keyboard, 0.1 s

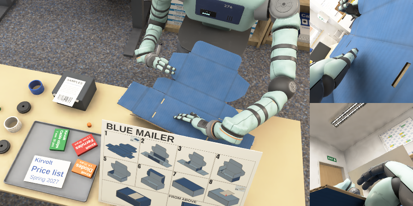R 93 876 723, 88 -1 -47, -36 -65 -67, 48, tips 11 7 105, 18 68 105, 4 69 105. L 162 957 490, -13 99 3, 77 12 -62, 24, tips 47 -88 62, 22 -120 82, 4 -129 85. Base. Camera 1717, 1 84 54, 100 -2 0

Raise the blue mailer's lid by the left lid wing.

R> a2 r6 s4 i2 l1 x15 thumb 1 2 0 L> x15
